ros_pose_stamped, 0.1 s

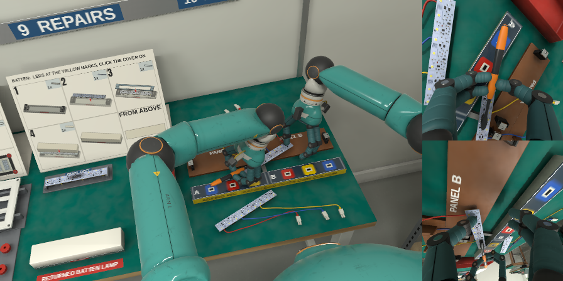R 567 -94 41, -27 29 -92, -88 -45 12, 54, tips 0 -36 145, 12 35 146, -12 35 146. L 516 95 43, 7 38 -92, 84 48 26, 6, tips 0 12 129, 12 -9 131, -12 -13 128. Base. Camera -82 176 910, 65 -3 -76, -17 -98 -10
right_pose: {position: {x: 0.5666, y: -0.0944, z: 0.0407}, orientation: {x: -0.829, y: 0.521, z: 0.196, w: 0.052}}
right_gripper: {position: 0.0544}
right_thumb: {thumb_x: 0.0000, thumb_y: -0.0362, thumb_z: 0.1450}
right_index: {index_x: 0.0115, index_y: 0.0352, index_z: 0.1461}
right_middle: {middle_x: -0.0115, middle_y: 0.0352, middle_z: 0.1461}
left_pose: {position: {x: 0.5159, y: 0.0949, z: 0.0429}, orientation: {x: -0.473, y: -0.859, z: -0.185, w: 0.060}}
left_gripper: {position: 0.0063}
left_thumb: {thumb_x: 0.0000, thumb_y: 0.0124, thumb_z: 0.1292}
left_index: {index_x: 0.0115, index_y: -0.0090, index_z: 0.1310}
left_middle: {middle_x: -0.0115, middle_y: -0.0130, middle_z: 0.1277}
base: {forward: 0.0000, left: 0.0000, turn_left: 0.000}

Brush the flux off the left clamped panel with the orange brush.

right_pose: {position: {x: 0.5656, y: -0.0951, z: 0.0363}, orientation: {x: -0.828, y: 0.522, z: 0.199, w: 0.045}}
right_gripper: {position: 0.0582}
right_thumb: {thumb_x: 0.0000, thumb_y: -0.0393, thumb_z: 0.1456}
right_index: {index_x: 0.0115, index_y: 0.0356, index_z: 0.1462}
right_middle: {middle_x: -0.0115, middle_y: 0.0356, middle_z: 0.1462}
left_pose: {position: {x: 0.5138, y: 0.0969, z: 0.0639}, orientation: {x: -0.473, y: -0.859, z: -0.186, w: 0.063}}
left_gripper: {position: 0.0000}
left_thumb: {thumb_x: 0.0000, thumb_y: 0.0016, thumb_z: 0.1233}
left_index: {index_x: 0.0115, index_y: 0.0059, index_z: 0.1214}
left_middle: {middle_x: -0.0115, middle_y: -0.0068, middle_z: 0.1251}
base: {forward: -0.0001, left: 0.0000, turn_left: 0.000}
